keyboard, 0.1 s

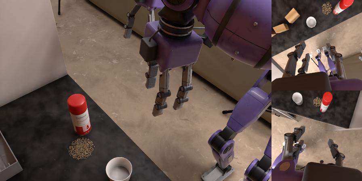R 9 468 672, -26 93 -26, -67 2 74, 90. L 54 444 431, -11 99 -3, -44 -2 90, 71. Camera 1577, 0 71 70, 100 0 0

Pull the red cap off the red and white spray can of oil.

R> a13 f12 s8 k3 j3 L> a17 f6 w9 k1 e2 j1
